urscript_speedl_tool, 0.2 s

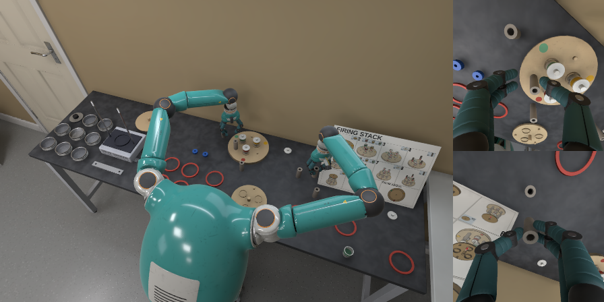R 355 1068 730, 0 100 0, -98 0 -18, 14, tips 0 -15 145, 12 16 147, -12 15 147. L -27 1089 996, -1 100 -2, 99 1 15, 35, tips 0 27 146, 12 -25 146, -12 -25 147. Base. Camera 1200, -4 78 62, 100 5 0

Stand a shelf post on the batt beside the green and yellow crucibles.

speedl(in_tool([-0.169, 0.149, 0.004, 0.01, 0.01, -0.46]), a=5) # right
rq_move(255) # right
set_thumb([0.000, 0.000, 0.000]) # right
set_index([0.000, 0.000, 0.000]) # right
set_middle([0.000, 0.000, 0.000]) # right
speedl(in_tool([0.183, -0.081, 0.020, -0.02, 0.06, 0.00]), a=5) # left
rq_move(183) # left
set_thumb([0.000, 0.000, 0.000]) # left
set_index([0.000, 0.000, 0.000]) # left
set_middle([0.000, 0.000, 0.000]) # left
set_base([0.000, 0.000, 0.00])
